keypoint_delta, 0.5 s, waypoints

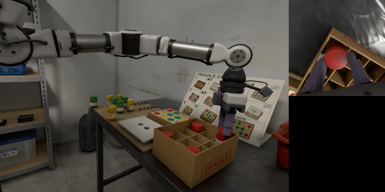R 268 191 433, 0 100 0, -20 0 -98, 40. Base. Camera 302, 1 22 98, 100 -6 0

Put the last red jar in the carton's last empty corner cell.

R499506500498501490502501510
